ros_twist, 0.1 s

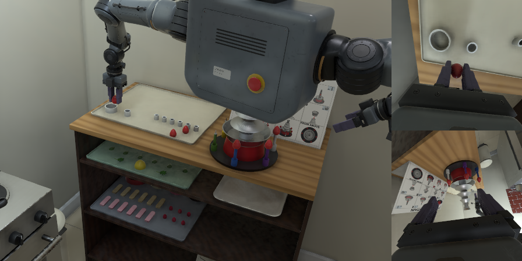R 376 -182 269, 7 76 -64, -100 9 0, 94. L 237 758 92, 1 1 -100, 20 -98 -1, 28. Base. Camera -896 -429 861, 73 48 -49, 58 -81 7

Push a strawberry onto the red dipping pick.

right_twist: {linear: {x: 0.000, y: 0.000, z: 0.000}, angular: {x: 0.00, y: 0.00, z: 0.00}}
right_gripper: {position: 0.094}
left_twist: {linear: {x: 0.087, y: -0.155, z: 0.058}, angular: {x: 0.00, y: 0.00, z: 0.00}}
left_gripper: {position: 0.023}
cmd_vel: {linear: {x: 0.000, y: 0.000}, angular: {z: 0.00}}
